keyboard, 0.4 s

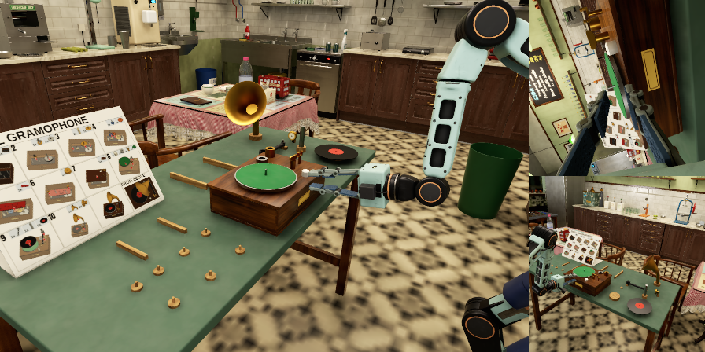R 155 408 855, -84 18 52, 16 98 -9, 27. Base. Camera 530, 1 42 91, 100 -3 0

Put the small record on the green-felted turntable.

> d51 f12 w61 i1 j2 x8
